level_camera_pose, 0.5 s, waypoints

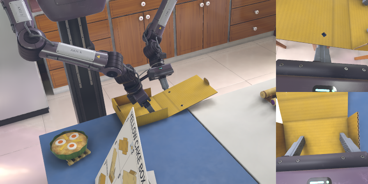R -23 756 1084, 39 91 15, 36 0 -93, 89. L 60 770 1229, 25 71 -66, -93 0 -36, 0. Base. Camera 1534, -5 53 85, 100 9 0
R494689521539591515536500407089 L515692557525571434407500464000 B500500500

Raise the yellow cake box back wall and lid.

R494690521539591515536500407089 L513686556525571434407500464000
